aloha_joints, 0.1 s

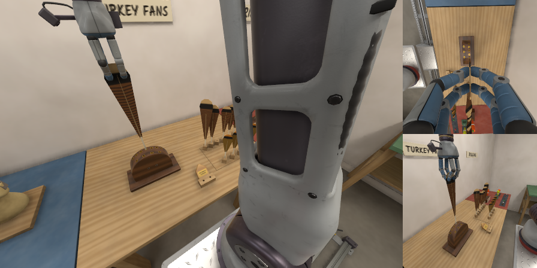R joints -18 10 82 0 86 18, 748 153 470, 2 1 -100, 100 -1 2, 0, tips 18 -5 145, 18 6 146, -18 5 145, -18 -6 145. Torso joints 430. Base. Camera 276 147 590, 65 -38 -65, -51 -86 0
[-0.313, 0.181, 1.439, -0.002, 1.497, 0.320, 0.00, 0.018, -0.005, 0.145, 0.018, 0.006, 0.146, -0.018, 0.005, 0.145, -0.018, -0.006, 0.145, 0.430, 0.000, 0.000, 0.000]

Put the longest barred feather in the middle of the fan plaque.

[-0.312, 0.180, 1.446, -0.001, 1.491, 0.319, 0.00, 0.018, 0.022, 0.127, 0.018, -0.033, 0.116, -0.018, -0.032, 0.117, -0.018, 0.030, 0.119, 0.430, 0.000, 0.000, 0.000]
